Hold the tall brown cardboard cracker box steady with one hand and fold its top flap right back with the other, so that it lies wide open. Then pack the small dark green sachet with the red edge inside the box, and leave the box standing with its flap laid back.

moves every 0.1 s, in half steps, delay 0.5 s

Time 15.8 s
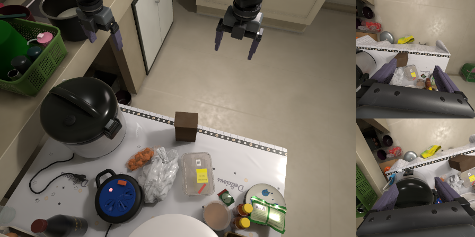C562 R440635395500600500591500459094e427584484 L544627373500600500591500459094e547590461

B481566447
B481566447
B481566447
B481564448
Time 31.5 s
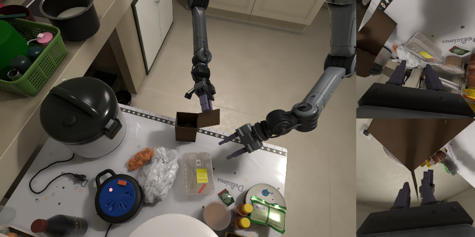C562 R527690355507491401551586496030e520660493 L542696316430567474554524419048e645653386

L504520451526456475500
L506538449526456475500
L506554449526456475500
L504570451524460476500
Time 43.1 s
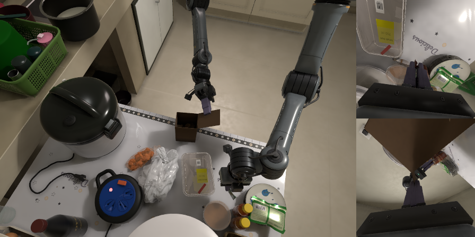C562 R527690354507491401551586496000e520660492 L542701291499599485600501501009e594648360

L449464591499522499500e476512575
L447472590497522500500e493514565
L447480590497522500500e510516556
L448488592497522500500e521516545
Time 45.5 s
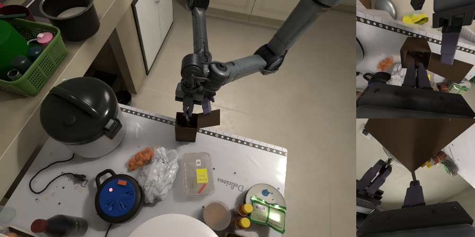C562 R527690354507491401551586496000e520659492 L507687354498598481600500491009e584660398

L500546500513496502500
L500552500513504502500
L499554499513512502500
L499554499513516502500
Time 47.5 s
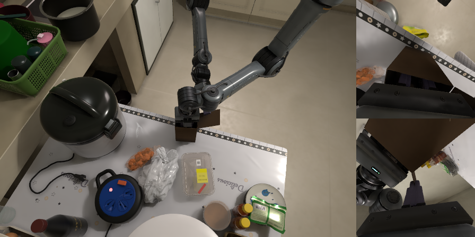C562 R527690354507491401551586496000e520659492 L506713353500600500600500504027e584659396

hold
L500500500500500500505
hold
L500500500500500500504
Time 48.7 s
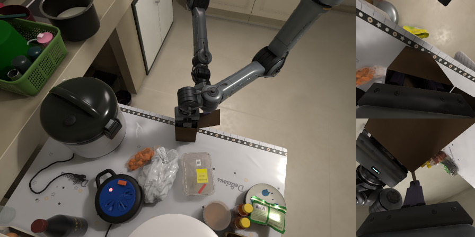C562 R527690354507491401551586496000e520659492 L506713353500600500600500504045e584659396

L501430501486500499500e496500504
L500430500483500499500
L500434500482500498500
L500446500485500498500
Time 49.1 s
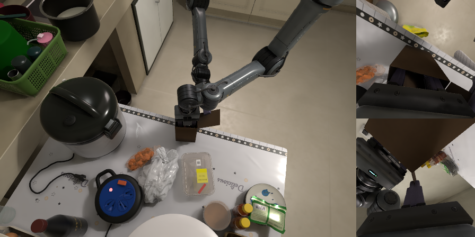C562 R527690354507491401551586496000e520659492 L506707353500600497600500504045e584659396

L500460500489500499500
L500480500
hold
hold
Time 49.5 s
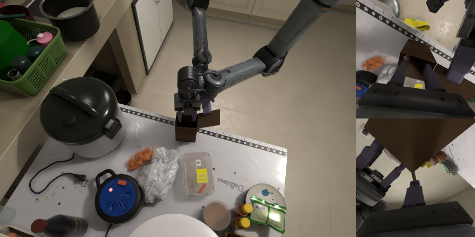C562 R527690354507491401551586496000e520659492 L506690353501599483600500504045e584660396

hold
L500500500
hold
hold
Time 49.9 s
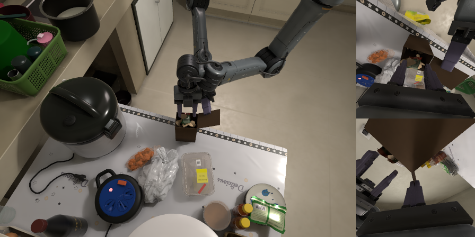C562 R527690354507491401551586496000e520659492 L506687353501598480600500504045e584659395

hold
hold
hold
hold
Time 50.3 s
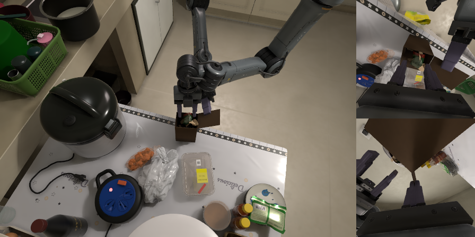C562 R527690354507491401551586496000e520659492 L506687353501598480600500504045e584659395

hold
hold
hold
hold
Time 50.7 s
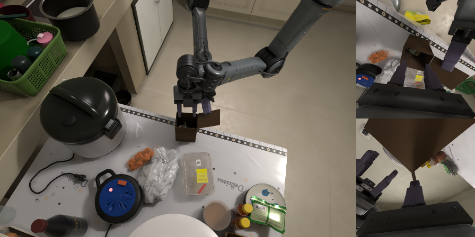C562 R527690354507491401551586496000e520659492 L506687353501598480600500504045e584659395

hold
hold
hold
hold
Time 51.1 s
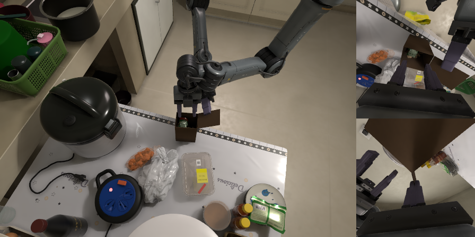C562 R527690354507491401551586496000e520659492 L506687353501598480600500504045e584659395

hold
hold
hold
hold
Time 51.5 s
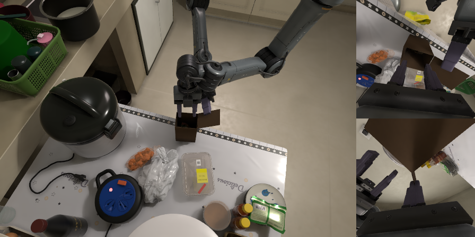C562 R527690354507491401551586496000e520659492 L506687353501598480600500504045e584659395

hold
hold
hold
hold
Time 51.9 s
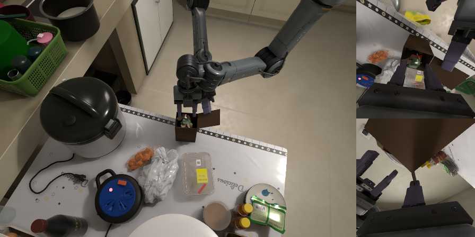C562 R527690354507491401551586496000e520659492 L506687353501598480600500504045e584659395

hold
hold
hold
hold
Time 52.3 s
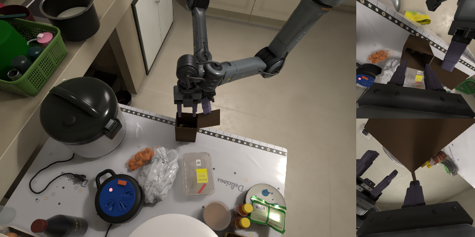C562 R527690354507491401551586496000e520659492 L506687353501598480600500504045e584659395

hold
hold
hold
hold
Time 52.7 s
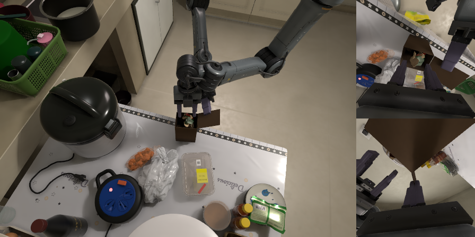C562 R527690354507491401551586496000e520659492 L506687353501598480600500504045e584659395

hold
hold
hold
hold
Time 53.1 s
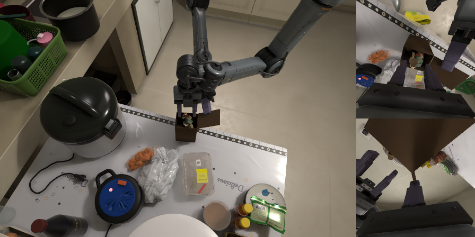C562 R527690354507491401551586496000e520659492 L506687353501598480600500504045e584659395

hold
hold
hold
hold
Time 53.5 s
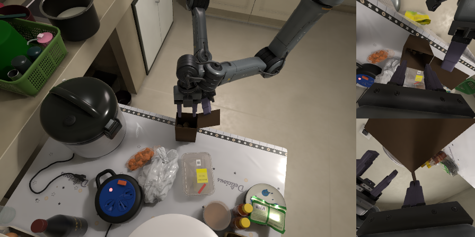C562 R527690354507491401551586496000e520659492 L506687353501598480600500504045e584659395

hold
hold
hold
hold
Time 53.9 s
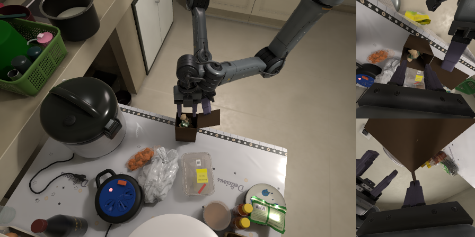C562 R527690354507491401551586496000e520659492 L506687353501598480600500504045e584659395

hold
hold
hold
hold
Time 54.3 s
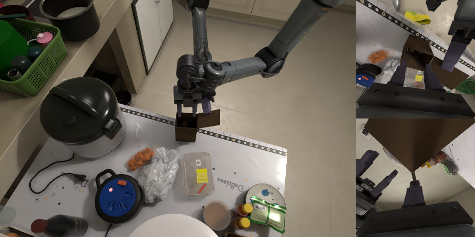C562 R527690354507491401551586496000e520659492 L506687353501598480600500504045e584659395

hold
hold
hold
hold
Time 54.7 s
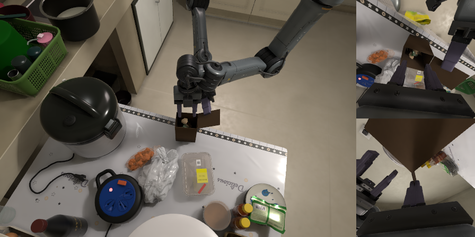C562 R527690354507491401551586496000e520659492 L506687353501598480600500504045e584659395

hold
hold
hold
hold
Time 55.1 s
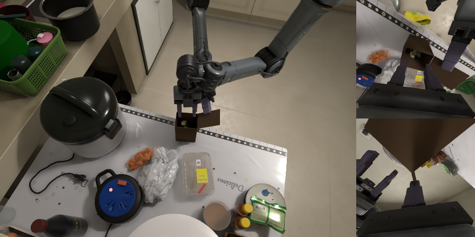C562 R527690354507491401551586496000e520659492 L506687353501598480600500504045e584659395

hold
hold
hold
hold
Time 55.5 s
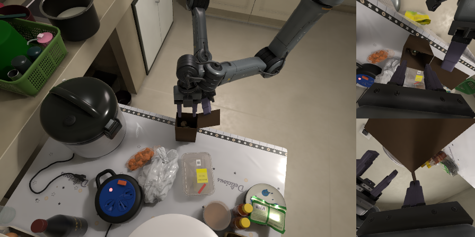C562 R527690354507491401551586496000e520659492 L506687353501598480600500504045e584659395

hold
hold
hold
hold
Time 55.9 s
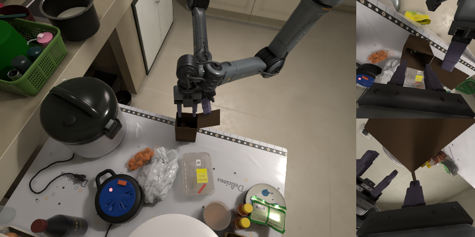C562 R527690354507491401551586496000e520659492 L506687353501598480600500504045e584659395

hold
hold
hold
hold
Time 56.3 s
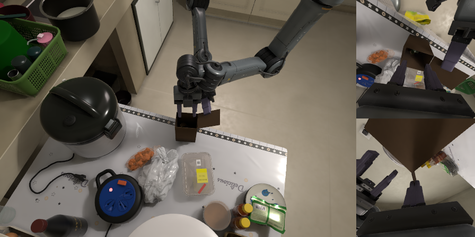C562 R527690354507491401551586496000e520659492 L506687353501598480600500504045e584659395

hold
hold
hold
hold
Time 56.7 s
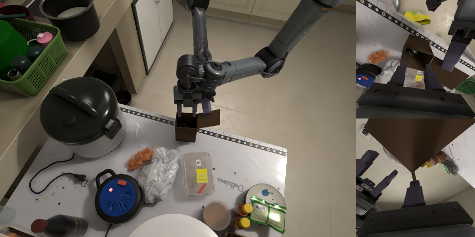C562 R527690354507491401551586496000e520659492 L506687353501598480600500504045e584659395

hold
hold
hold
hold
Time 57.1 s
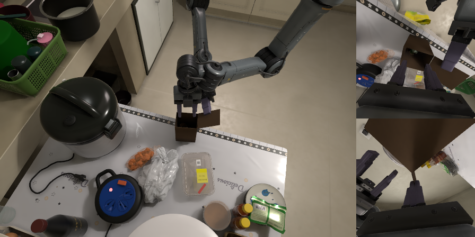C562 R527690354507491401551586496000e520659492 L506687353501598480600500504045e584659395

hold
hold
hold
hold
